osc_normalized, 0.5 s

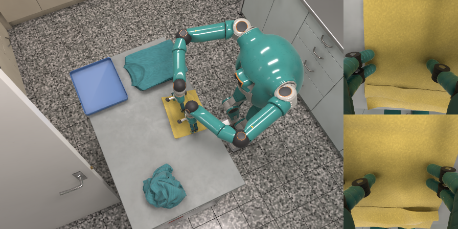R 512 -79 21, 0 0 -100, 0 -100 0, 73, tips 0 -46 146, 12 45 147, -12 45 146. L 507 65 21, 0 0 -100, 0 -100 0, 74, tips 0 46 146, 12 -45 147, -12 -44 147. Base. Camera 888 680 1794, -16 -37 -92, -91 41 -1

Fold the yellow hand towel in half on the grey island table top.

[-0.001, -0.002, -0.027, 0.000, 0.000, 0.000, -0.17, 0.000, 0.000, 0.000, 0.000, 0.000, 0.000, 0.000, 0.000, 0.000, 0.000, 0.000, -0.026, 0.000, 0.000, 0.000, -0.18, 0.000, 0.000, 0.000, 0.000, 0.000, 0.000, 0.000, -0.007, 0.000, 0.000, 0.000, 0.000]
